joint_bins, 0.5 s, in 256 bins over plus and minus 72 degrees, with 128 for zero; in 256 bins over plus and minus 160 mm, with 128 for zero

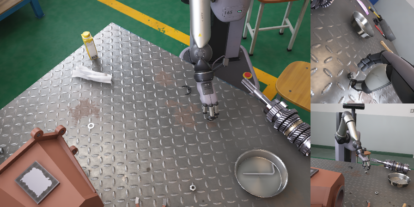R joints 150 3 -5 109 -81 6 75, 558 -175 38, 9 1 -100, 99 6 9, 31, tips 13 18 104, 20 62 105, 5 63 104, -8 34 55. Torso joints 447. Camera 1156 -351 930, -59 -1 -80, 9 99 -8

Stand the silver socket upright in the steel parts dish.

127 147 142 126 118 108 124 120 128 128 128 128 129 128 128 129 128 127 128 128 127
